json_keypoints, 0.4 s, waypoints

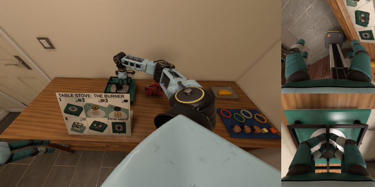R 549 -423 130, 0 0 -100, -57 82 1, 1, tips 19 -9 130, 19 8 130, -19 8 130, -19 -9 131. L 386 142 318, 0 0 -100, 0 -100 0, 112, tips 19 66 131, 19 -66 131, -19 -66 131, -19 66 131. Base. Head -52 50. Camera 103 -63 670, 39 -51 -77, -79 -62 0
{"right": {"points": [549.8, -423.8, 249.6, 555.3, -431.9, 129.6, 543.4, -414.9, 129.7], "thumb": [18.6, -9.1, 129.8], "index": [18.6, 7.8, 130.5], "middle": [-18.6, 7.7, 130.4], "ring": [-18.6, -9.3, 130.5]}, "left": {"points": [386.5, 142.1, 437.6, 386.2, 76.4, 317.6, 386.3, 208.1, 317.7], "thumb": [18.6, 66.1, 131.0], "index": [18.6, -66.1, 131.0], "middle": [-18.6, -66.1, 131.0], "ring": [-18.6, 66.2, 131.0]}, "base": [0.0, 0.0, 0.000], "head": [-0.908, 0.871]}

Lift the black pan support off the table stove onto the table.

{"right": {"points": [548.5, -422.6, 315.3, 553.9, -430.7, 195.3, 542.3, -414.1, 195.4], "thumb": [18.6, 20.5, 110.1], "index": [18.6, -32.6, 93.9], "middle": [-18.6, -32.5, 93.9], "ring": [-18.6, 32.7, 93.3]}, "left": {"points": [385.7, 142.4, 437.8, 385.6, 76.5, 317.8, 385.6, 208.2, 317.8]}}
